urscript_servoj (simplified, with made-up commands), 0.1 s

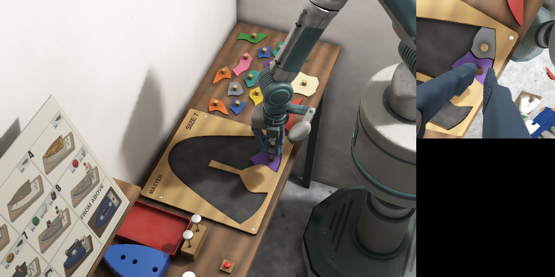R joints -37 28 129 2 25 -64, 346 244 59, -5 -2 -100, -99 -15 5, 18. Torso joints 173. Camera 76 1197 1336, 28 -56 -78, -92 -39 -5
servoj([-0.6474, 0.4905, 2.2523, 0.0383, 0.4437, -1.1100])
rq_move(205)
set_torso([0.173])

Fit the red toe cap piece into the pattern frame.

servoj([-0.6025, 0.4798, 2.2729, 0.0467, 0.4343, -1.0493])
rq_move(193)
